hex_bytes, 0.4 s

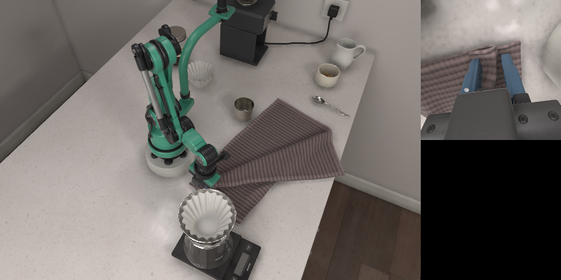R -25 808 447, -9 99 10, -75 -13 64, 24. Camera 841, 0 80 60, 100 0 0

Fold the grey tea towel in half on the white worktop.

6947C45F57F77F9872AE3
